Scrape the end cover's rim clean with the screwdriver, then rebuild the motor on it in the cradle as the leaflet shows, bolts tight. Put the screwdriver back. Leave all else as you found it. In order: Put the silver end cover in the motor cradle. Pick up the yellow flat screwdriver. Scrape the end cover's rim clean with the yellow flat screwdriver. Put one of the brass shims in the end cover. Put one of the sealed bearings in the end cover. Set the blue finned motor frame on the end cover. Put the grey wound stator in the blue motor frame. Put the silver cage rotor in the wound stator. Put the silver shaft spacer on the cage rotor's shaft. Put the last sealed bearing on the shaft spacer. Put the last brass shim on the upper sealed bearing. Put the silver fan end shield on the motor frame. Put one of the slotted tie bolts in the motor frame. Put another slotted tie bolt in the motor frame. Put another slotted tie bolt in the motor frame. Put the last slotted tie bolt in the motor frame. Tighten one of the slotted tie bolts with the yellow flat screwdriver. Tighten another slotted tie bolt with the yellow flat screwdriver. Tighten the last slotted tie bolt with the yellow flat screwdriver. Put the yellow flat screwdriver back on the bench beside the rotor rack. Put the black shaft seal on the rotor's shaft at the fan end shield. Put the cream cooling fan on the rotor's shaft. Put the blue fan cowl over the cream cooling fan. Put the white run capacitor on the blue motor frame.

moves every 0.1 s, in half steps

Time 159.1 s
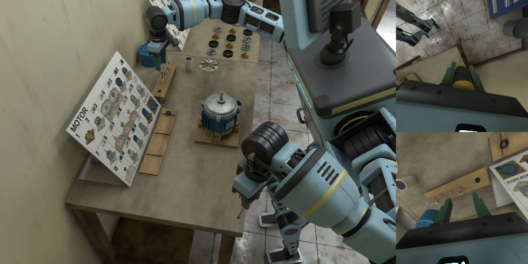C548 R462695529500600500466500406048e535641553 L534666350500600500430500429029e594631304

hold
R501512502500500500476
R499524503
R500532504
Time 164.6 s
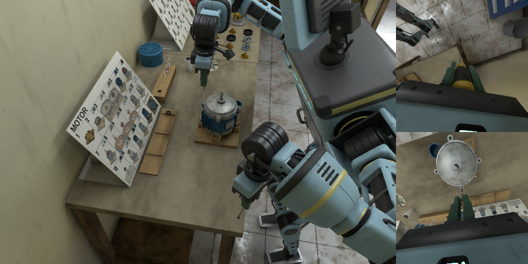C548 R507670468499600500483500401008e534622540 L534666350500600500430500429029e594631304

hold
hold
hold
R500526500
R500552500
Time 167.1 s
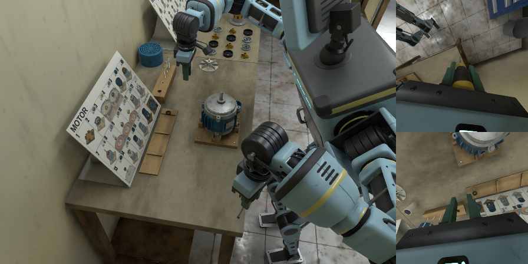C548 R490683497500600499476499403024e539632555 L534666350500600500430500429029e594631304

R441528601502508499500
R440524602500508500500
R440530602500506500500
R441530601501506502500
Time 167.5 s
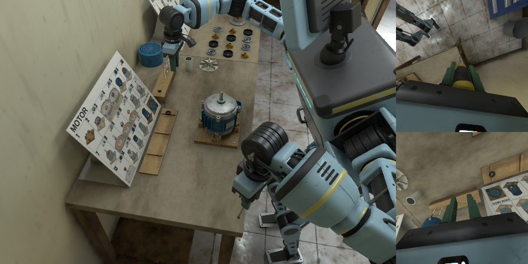C548 R476689519500600499471499404024e541637560 L534666350500600500430500429029e594631304

R444528596501506502500e499512503
R447526588501506502500
R457518569503506501500
R468514549
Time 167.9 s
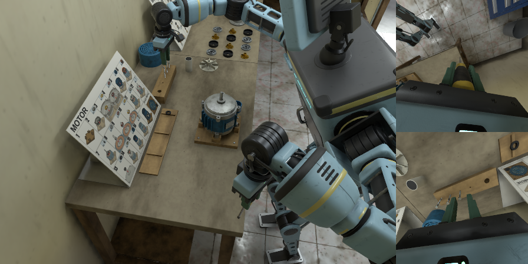C548 R466694537500600500467500406024e540640559 L534666350500600500430500429029e594631304

R482506525
hold
hold
hold
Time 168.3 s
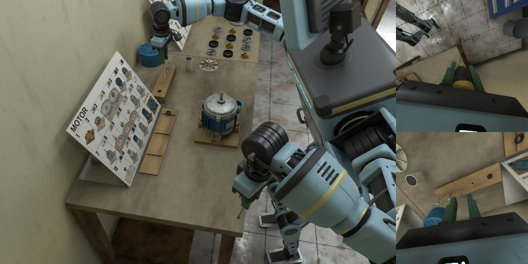C548 R464695538500600500467500406024e539641558 L534666350500600500430500429029e594631304

hold
R496520501
R495540504
R497546503
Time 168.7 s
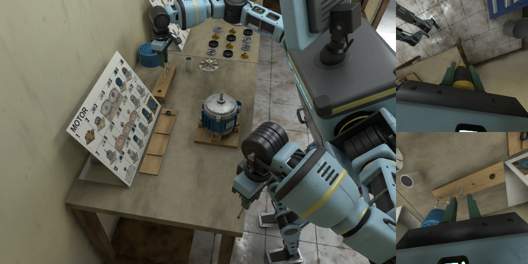C548 R464700539500600500467500406024e538643558 L534666350500600500430500429029e594631304

R499538503498502501500
R500522500
hold
hold
hold
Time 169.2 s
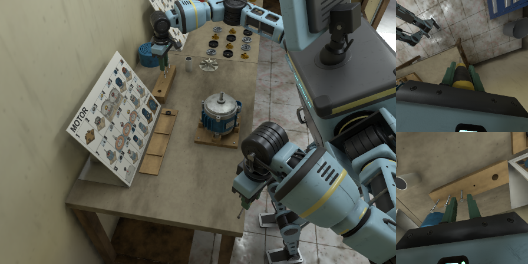C548 R464704539500600499466499406024e538645558 L534666350500600500430500429029e594631304

hold
R501500502500500500476
hold
R500500500
hold
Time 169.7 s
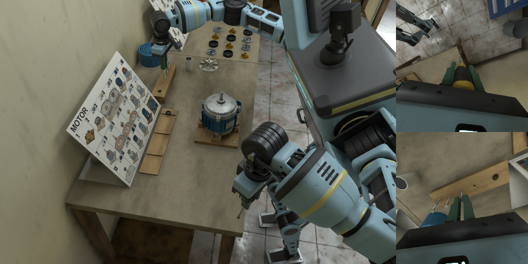C548 R464704539500600499466499406008e538645558 L534666350500600500430500429029e594631304

hold
hold
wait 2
R500474500
R500448500
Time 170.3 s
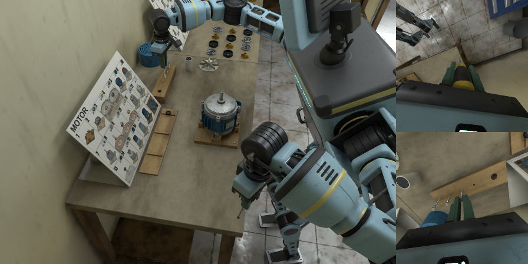C548 R463700539499600499466499406008e538645558 L534666350500600500430500429029e594631304

R500440500e500472496
R502450499e500474496
R501470502e501486497
Re499496498
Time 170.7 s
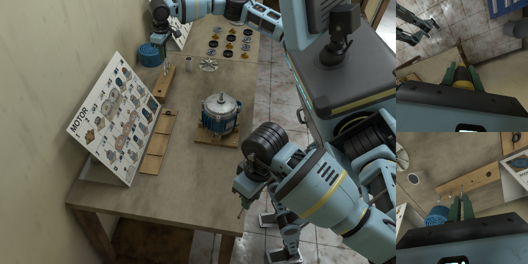C548 R464692539500600499466499406008e539640558 L534666350500600500430500429029e594632304

hold
hold
hold
hold
R512482487500498500500
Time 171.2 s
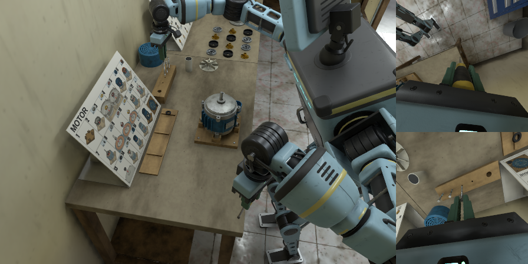C548 R464692539500600499466499406008e538640557 L534666350500600500430500429029e594631304

R526462473
R538442461500496500500
R548430453
R552424447500496500500e519464510
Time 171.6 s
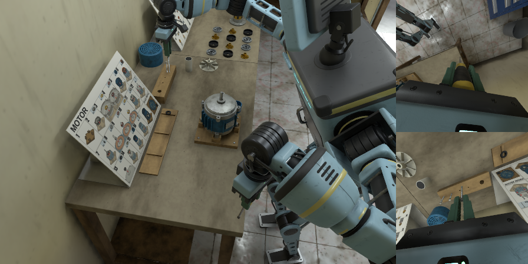C548 R471680531499600500468499405008e542635561 L534666350500600500430500429029e594631304

R555424444499496498500e519460505
R561430437499494498500
R567440430499494498500
R572452426499496498500
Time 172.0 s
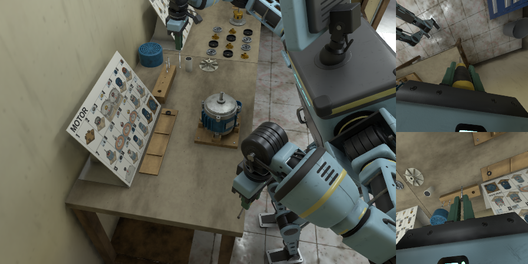C548 R485665518499600500472500404008e546628562 L534666350500600500430500429029e594631304

R575462423499496498500
R576474420499496498500e503478492
R577482418500494500500e502474488
R576490416e498476484
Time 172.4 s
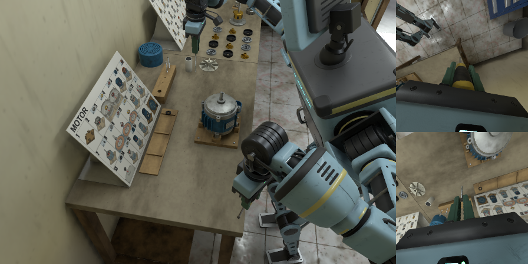C548 R502659501499600500475500403008e547623560 L534666350500600500430500429029e594631304

R578494415497496499500e493476477
R580498414497494499500e488476470
R580500414499494498500e485472463
R580502414499496498500e484470455
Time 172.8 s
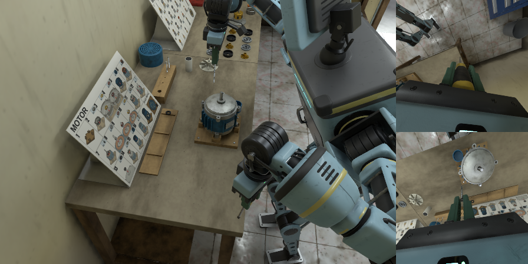C548 R519658482499600500479500402008e545617554 L534666350500600500430500429029e594631304

R579502417497496499500e484470450
R575510423497496499500e482476449
R566520433499496498500e482478449
R542532455499496498500
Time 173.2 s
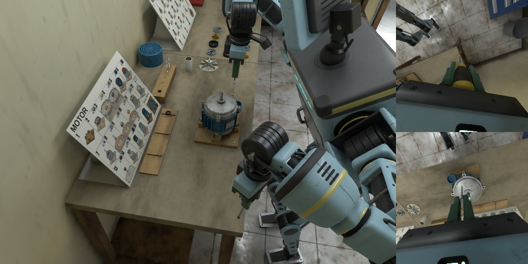C548 R535660466499600500482500402008e541611543 L534666350500600500430500429029e594631304

R521538477
R508528493
hold
hold
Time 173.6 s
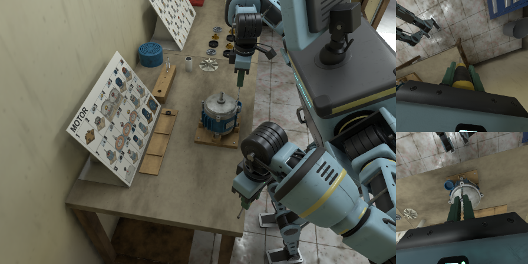C548 R538666463499600499483499402008e539612540 L534666350500600500430500429029e594631304

hold
hold
hold
R506510498500498500500
R512520497
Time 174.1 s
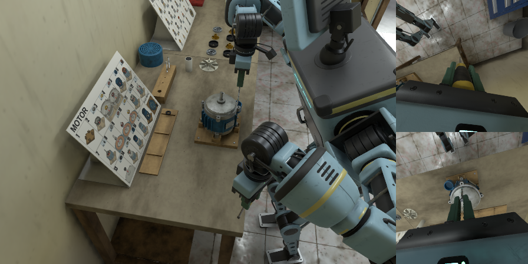C548 R539666463500600499483499401008e539612540 L534666350500600500430500429029e594631304

R508524499
R502520499
R500512500
R500504500
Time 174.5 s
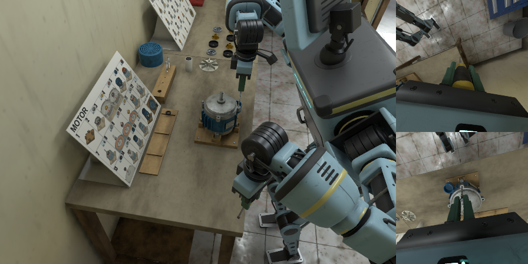C548 R540671463500600499484499401008e538614540 L534666350500600500430500429029e594631304

hold
hold
R500526500
R500552500
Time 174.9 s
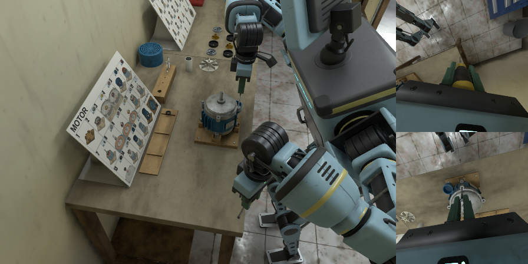C548 R540675463500600499483499401008e537615540 L535666350500600500430500429029e594631304

R499562498e488518496
R499556498e488518498
R500542500e490518496
R500528500
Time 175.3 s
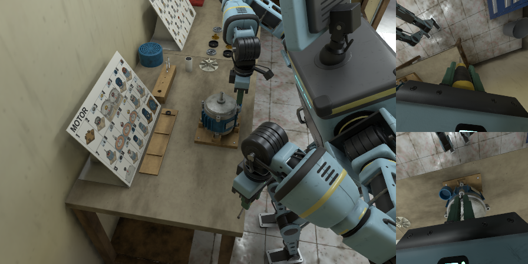C548 R540685462500600499484499401008e535619539 L534666350500600500430500429029e594631304

R500514500
hold
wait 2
R500498500500500500516
hold
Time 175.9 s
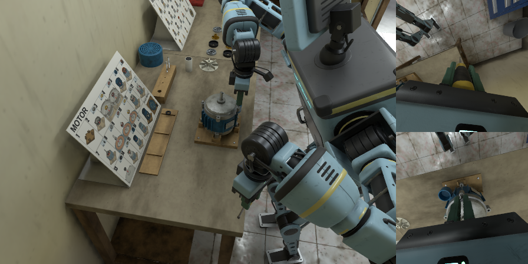C548 R540687462500600499484499401008e534620539 L534666350500600500430500429029e594631304

R500500500
hold
R499488503500498500500
R498464505500494500500
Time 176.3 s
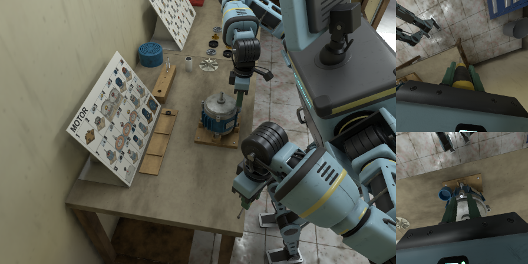C548 R540685463499600499484499401024e534620539 L534666350500600500430500429029e594631304

R484450519500488500500
R460452544500478500500
R440468569500470500500
R430490584500468500500e529534566
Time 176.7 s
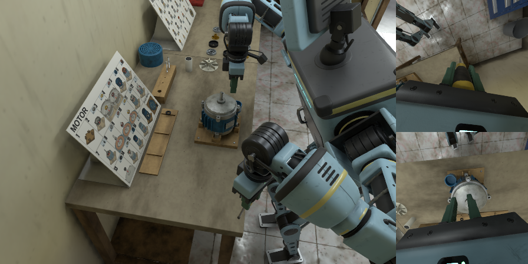C548 R532676472500600499500499400024e539621549 L535666350500600500430500429029e594631304

R425502588500466500500e532532563
R425506588502466499500
R427508585503466501500
R425510586501466502500
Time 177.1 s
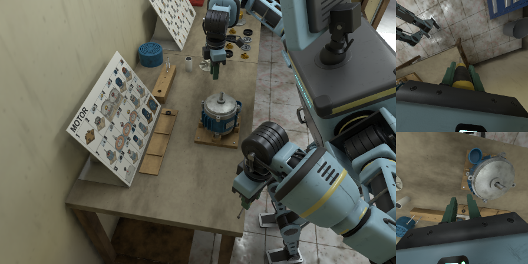C548 R515677491500600499525499403024e545629562 L534666350500600500430500429029e594631304

R424510589501466502500
R425510588503468501500
R427512585503468501500e510514513
R427516585501466502500e509512512
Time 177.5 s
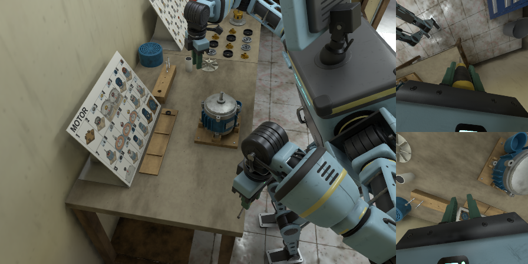C548 R499679510501600499549499413024e549635567 L534666350500600500430500429029e594631304

R425520586501466502500
R427526587503466501500
R428530585503466501500
R428534583501466502500
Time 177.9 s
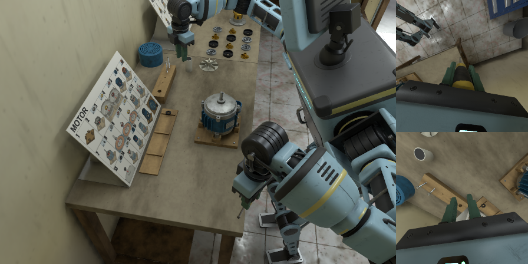C548 R483684529501600499570499428024e548639568 L534666350500600500430500429029e594632304

R430538578501468502500e478512483
R434540572501470502500e473508476
R443534562501474502500e475510476
R457528548503480501500e478514477
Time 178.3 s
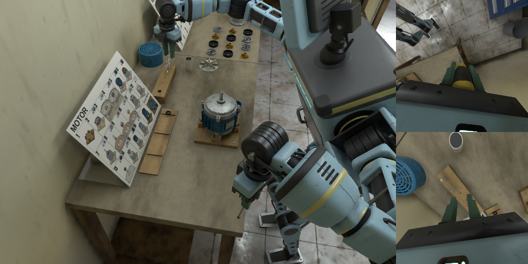C548 R469692545501600499584498446024e543642563 L534666350500600500430500429029e594631304

R474518527503486501500
R488506509
hold
hold
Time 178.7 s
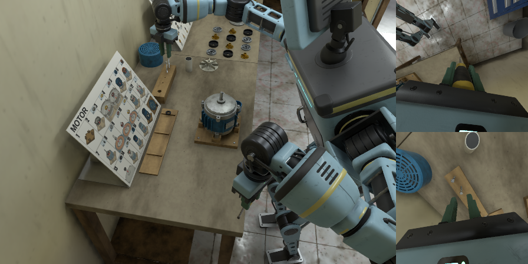C548 R465695549501600500587499451024e541643561 L534666350500600500430500429029e594631304

hold
hold
hold
R496520501
R497540503
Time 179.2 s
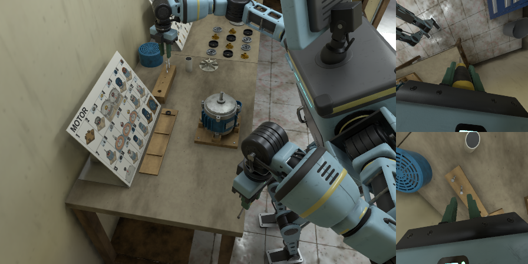C548 R465696549500600500587500451024e541644561 L534666350500600500430500429029e594631304

R499546503
R498538501
R500522500
hold
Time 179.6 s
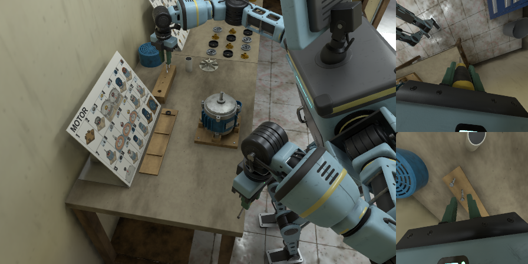C548 R465704549501600500587499451024e541647561 L534666350500600500430500429029e594631304

hold
R500502500
hold
hold
hold
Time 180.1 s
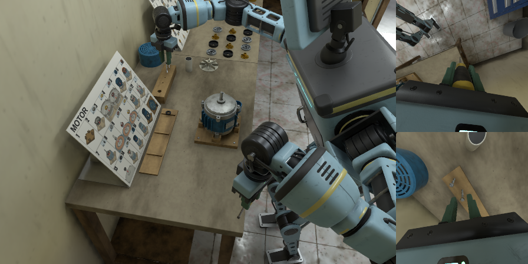C548 R465704549501600500587499451024e541647561 L534666350500600500430500429029e594631304

R500500500500500500476
hold
hold
hold
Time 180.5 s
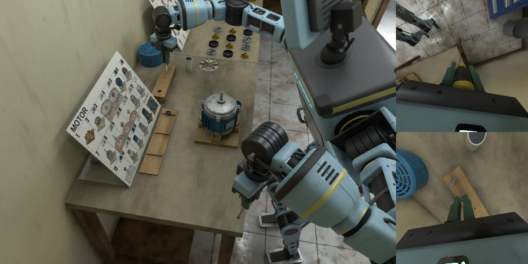C548 R465704549501600500587499451008e541647561 L534666350500600500430500429029e594631304

hold
hold
R500474500
R502448499
R502440499
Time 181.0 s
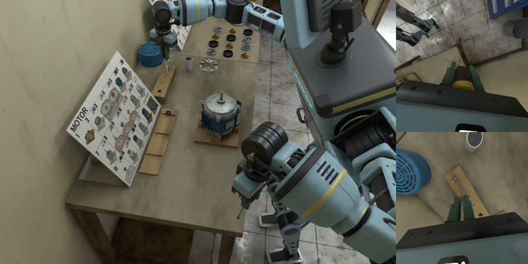C548 R465697549500600500587500451008e541645561 L534666350500600500430500429029e594631304

R500450500
R500470500
R500490500500500500500
hold
hold
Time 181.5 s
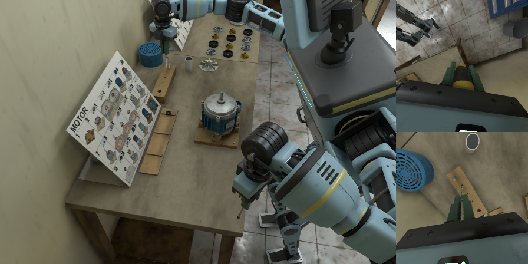C548 R465692549500600500587500451008e541643561 L534666350500600500430500429029e594631304

hold
R509482484500498500500e506486504
R519462462500496500500e509478507
R530440445500494500500e509472507
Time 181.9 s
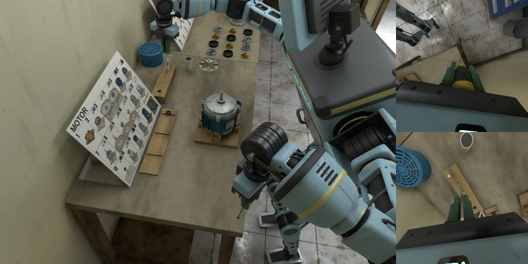C548 R468686544500600500588500452008e542640562 L534666350500600500430500429029e594632304

R536424434500492500500e512464502
R539420426500490500500
R543424418499490498500
R544430411500490500500
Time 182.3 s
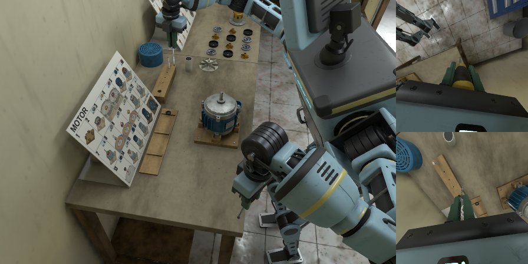C548 R477669527499600500591501459008e544633561 L534666350500600500430500429029e594631304

R548440405500492500500
R555454400499492498500e494468479
R558466397499490498500e492468475
R555476394500490500500
